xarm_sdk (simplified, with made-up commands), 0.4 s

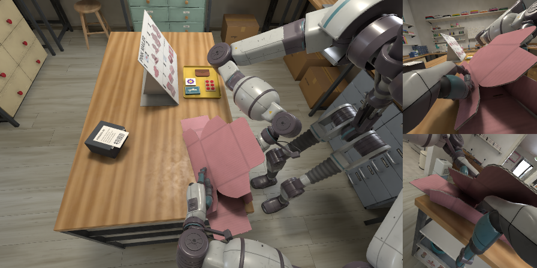R 477 19 836, 9 0 -100, 100 -2 9, 119, tips 22 -14 152, 30 129 154, 6 128 155. L 638 85 830, -47 -32 -82, -9 94 -32, 0, tips 44 -96 117, 40 -139 148, 8 -50 80. Base. Camera 774 295 1574, -21 -52 -83, -96 29 6
right.set_servo_cartesian([477.0, 18.7, 836.3, 174.8, -0.1, 88.6])
right.set_gripper_position(850)
right.move_thumb(21.6, -13.6, 151.9)
right.move_index(29.6, 128.6, 153.9)
right.move_middle(5.8, 128.3, 154.6)
left.set_servo_cartesian([638.3, 84.5, 830.4, -158.8, -28.3, 174.9])
left.set_gripper_position(0)
left.move_thumb(44.3, -95.8, 116.7)
left.move_index(39.7, -139.1, 148.2)
left.move_middle(7.7, -50.1, 80.2)
base.move(0.0, 0.0, 0.0)

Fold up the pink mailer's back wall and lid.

right.set_servo_cartesian([477.6, 18.5, 830.1, 176.9, -0.3, 88.8])
right.move_thumb(21.6, -13.2, 152.2)
right.move_index(29.6, 129.9, 153.7)
right.move_middle(6.7, 131.6, 154.8)
left.set_servo_cartesian([638.7, 85.2, 827.5, -160.8, -27.8, 173.8])
left.move_thumb(45.0, -96.2, 117.0)
left.move_index(42.8, -123.9, 153.5)
left.move_middle(7.7, -50.0, 79.8)
base.move(0.1, 0.1, 0.0)
